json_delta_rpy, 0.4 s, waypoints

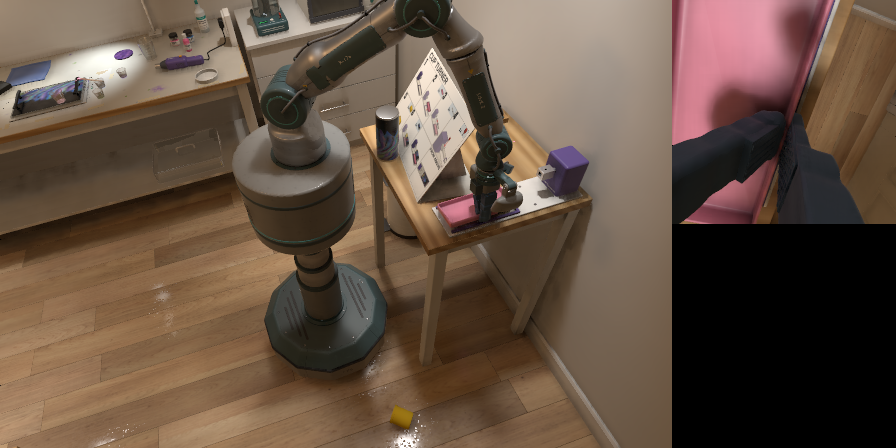R 454 -320 877, 0 -11 -99, -6 -99 11, 2. Base. Camera -141 -995 1843, 16 64 -75, 93 -34 -10

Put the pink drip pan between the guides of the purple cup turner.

{"arm": {"position": {"x": 1.5, "y": 1.1, "z": -6.2}, "rotation": {"roll": 0.1, "pitch": 0.0, "yaw": 0.0}, "grip": 0.00}, "base": {"forward": 0.1, "left": 0.2, "turn_left": 0.0}}
